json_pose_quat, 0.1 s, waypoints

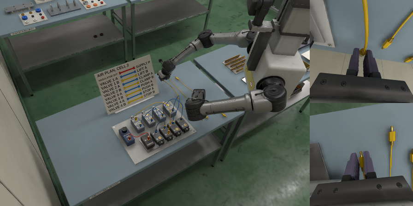R 573 -348 59, 24 -28 -93, -77 -64 0, 14. L 286 -8 58, -23 27 -93, -77 -64 0, 14. Base. Camera 571 1092 1422, 2 -66 -76, -100 -8 4
{"right": {"position": [0.573, -0.348, 0.059], "rotation": [0.077, 0.890, -0.416, 0.168], "gripper": 0.014}, "left": {"position": [0.286, -0.008, 0.058], "rotation": [0.077, -0.891, 0.417, 0.163], "gripper": 0.014}, "base": [0.000, 0.000, 0.000]}

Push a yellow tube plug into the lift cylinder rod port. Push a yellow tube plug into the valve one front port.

{"right": {"position": [0.558, -0.329, 0.101], "rotation": [-0.003, 0.906, -0.424, -0.006], "gripper": 0.000}, "left": {"position": [0.303, -0.027, 0.100], "rotation": [-0.002, -0.906, 0.424, -0.005], "gripper": 0.000}, "base": [0.000, 0.000, 0.001]}
